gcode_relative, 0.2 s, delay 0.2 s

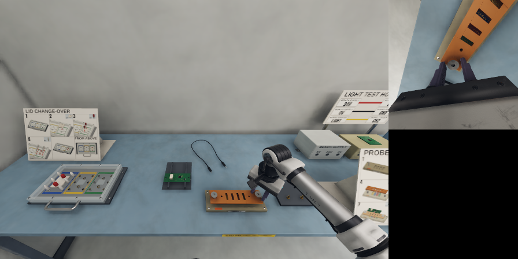R 582 -259 61, 0 0 -100, 71 71 0, 35. Base. Camera 258 2 609, 82 2 -57, 2 -100 0

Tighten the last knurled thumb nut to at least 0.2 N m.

G91 G1 X0.0 Y0.0 Z0.0 A0.0 B0.0 C24.2 S35.3
